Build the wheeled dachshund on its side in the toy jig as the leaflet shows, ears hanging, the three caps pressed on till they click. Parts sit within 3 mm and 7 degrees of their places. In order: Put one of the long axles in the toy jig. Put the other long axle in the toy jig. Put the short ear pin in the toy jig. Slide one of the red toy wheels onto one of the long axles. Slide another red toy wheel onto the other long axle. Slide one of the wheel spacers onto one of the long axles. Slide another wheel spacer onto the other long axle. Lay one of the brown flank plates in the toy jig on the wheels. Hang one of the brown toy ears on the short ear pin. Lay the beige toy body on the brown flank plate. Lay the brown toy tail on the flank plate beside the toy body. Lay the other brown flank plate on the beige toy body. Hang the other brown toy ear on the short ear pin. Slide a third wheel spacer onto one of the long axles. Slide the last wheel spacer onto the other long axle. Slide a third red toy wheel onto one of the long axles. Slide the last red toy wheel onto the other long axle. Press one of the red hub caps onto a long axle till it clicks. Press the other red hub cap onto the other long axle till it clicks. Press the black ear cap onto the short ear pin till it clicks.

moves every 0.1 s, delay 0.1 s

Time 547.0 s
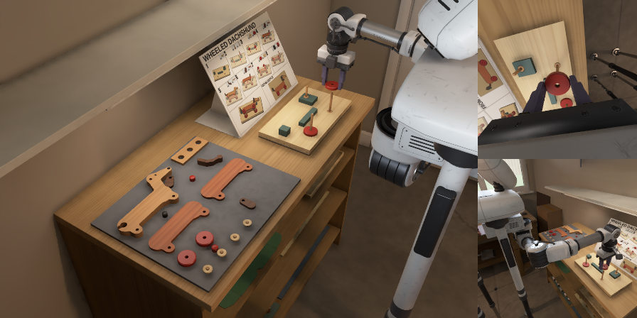C540 R572713592500600500583500445047e636662530

R500505500
hold
hold
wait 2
R500504499
R501508499
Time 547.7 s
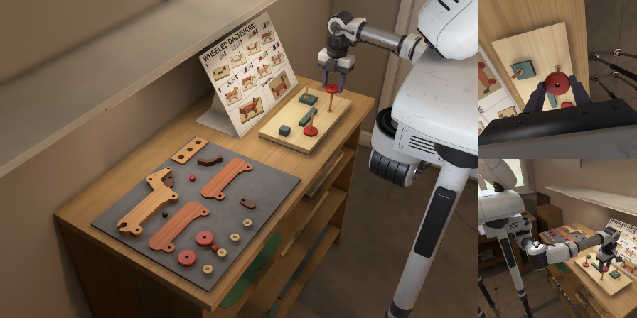C540 R572716592500600500583500445047e637663530

R501509500
R500507500
R500506500
R500509499
R501517499
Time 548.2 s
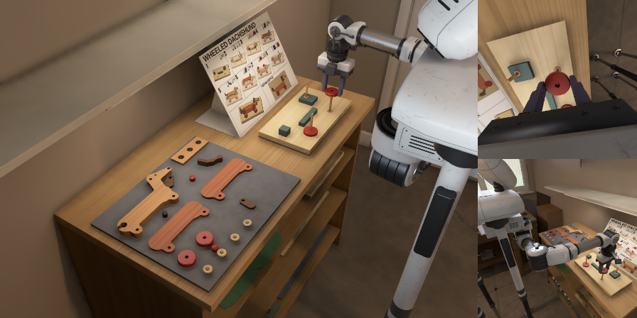C540 R572720592500600500583500445047e638665530

R501525498
R501531498
R501531499
R501524500
R500516500
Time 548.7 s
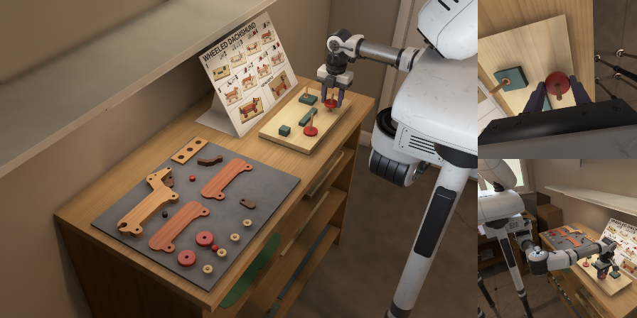C540 R572733591500600500583500445047e639672530

R500510500
R500506500
R500503500
hold
hold
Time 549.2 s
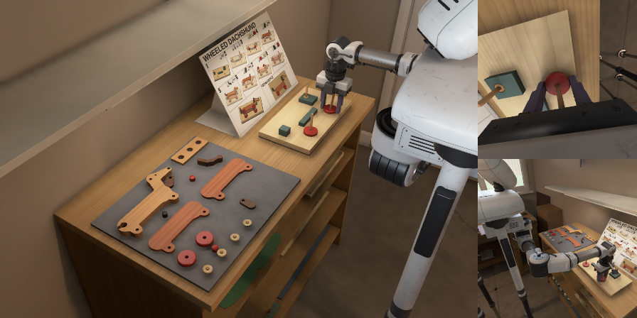C540 R572736592500600500583500445047e639673530

hold
R500500500500500500514
R500500500500500500511
hold
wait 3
R500497500
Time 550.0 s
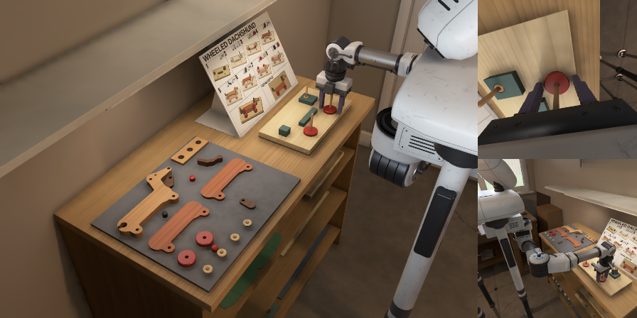C540 R572736592500600500583500445058e639673530

R500492499
R500480499
R500467500
R499457498
R497455494
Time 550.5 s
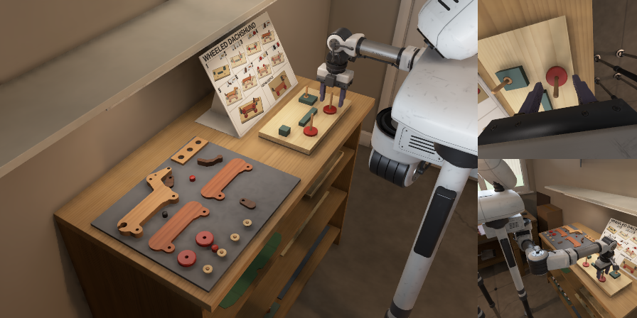C540 R572727591500600500584500445058e639669530

R493464485
R489480476
R482494464499500500480
R474502453
R468505445500500500500
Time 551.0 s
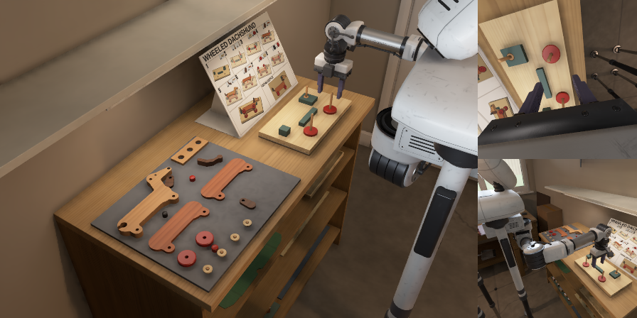C540 R566715580500600500583500445058e640661527

R466505444
R466505444
R467507442
R467508441
R466507443
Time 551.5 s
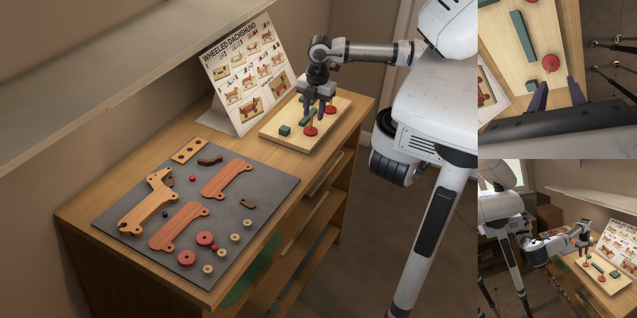C540 R549718551500600501583500445038e638659528

R465505443
R464503443
R465502442
R466503442
R468505441
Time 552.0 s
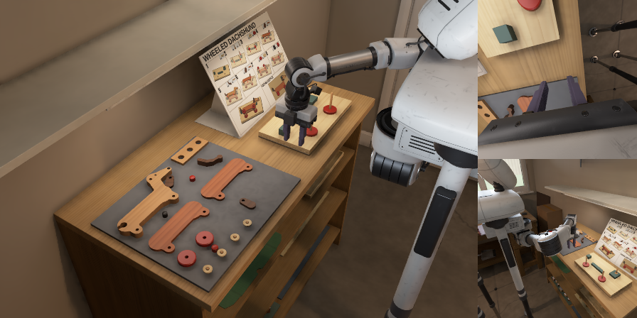C540 R532720522500600501583500445038e623654536

R468507441e443498517
R467508440e435509518
R466508440e428507512
R466508440
R466508441
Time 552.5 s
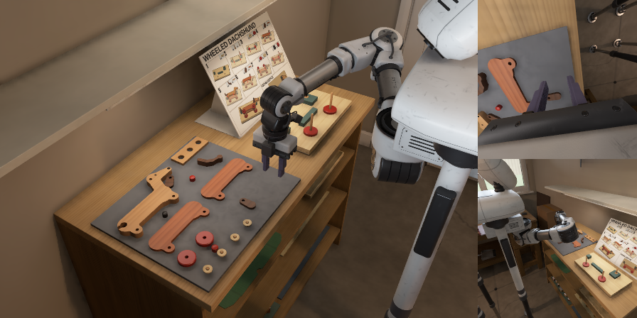C540 R513724489500600501583500445038e584653544

R467507444
R468506448e430500484
R474506456e441514487
R481510466e454522490
R488513480
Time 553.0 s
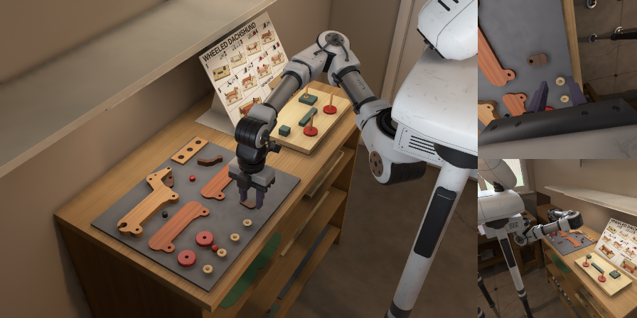C540 R499728465500600500583500445038e551656538

R495516491
R500513498
R501509500
R500505501
hold
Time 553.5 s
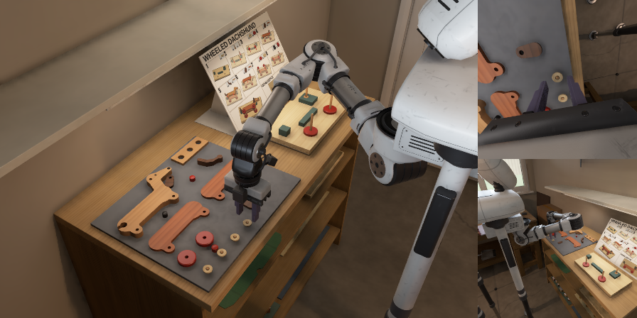C540 R498733463500600500583500445038e547659537

R500500500
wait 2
R500503500
R500507500
R500509500
R500509500
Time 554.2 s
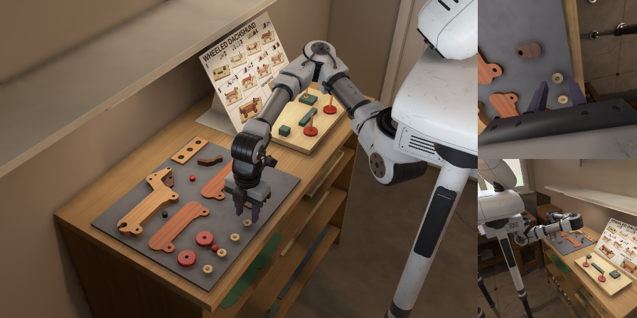C540 R498735463500600500583500445038e547660537

R500509499
R500510499
R500508499
R500505500
hold
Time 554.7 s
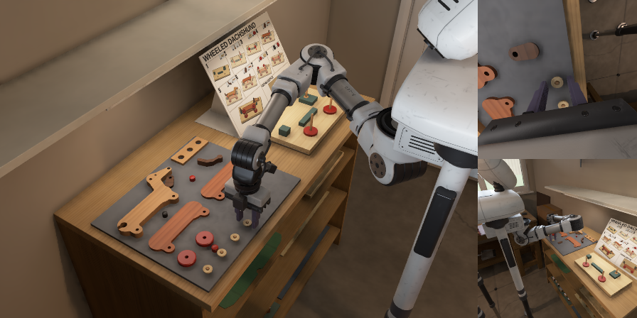C540 R497739463500600500583500445038e545662537

hold
R500500500500500500475
hold
hold
hold
hold
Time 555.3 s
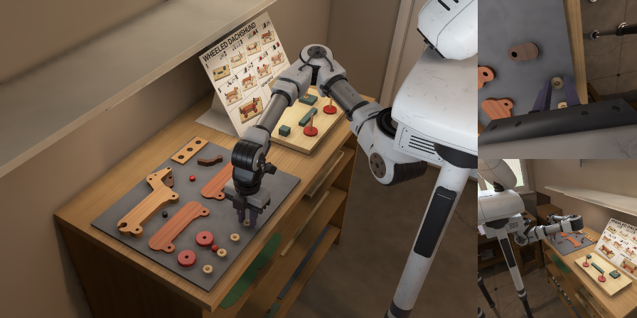C540 R497740463500600500583500445023e545662537

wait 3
R500497500
R500494500
R500489500
R500485501
R504481507
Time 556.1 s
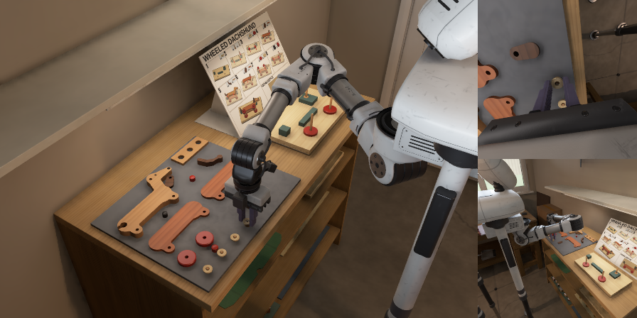C540 R497737463500600500583500445023e546661537

R509479516
R517479533
R522480547
R528485554
R532489555
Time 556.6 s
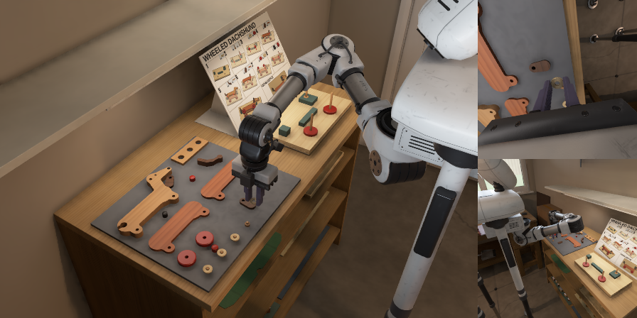C540 R505726477499600500583500445023e570657544

R533491556
R533490557
R532489558
R531487559
R529488560
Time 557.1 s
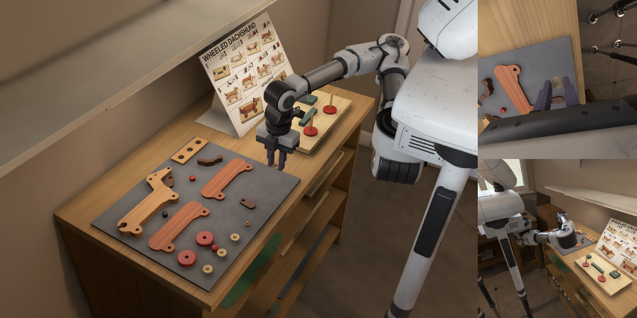C540 R522721506499600500584500445023e607660543

R529489560
R530489559
R531488558
R530489558
R528490559
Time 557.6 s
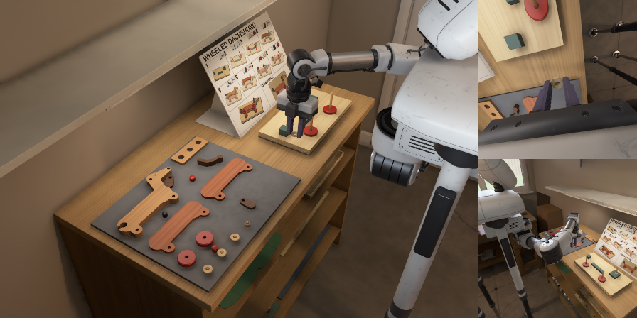C540 R536715533500600500584500445023e626663536

R526490555
R525491548
R520497537
R514504526
R507510513
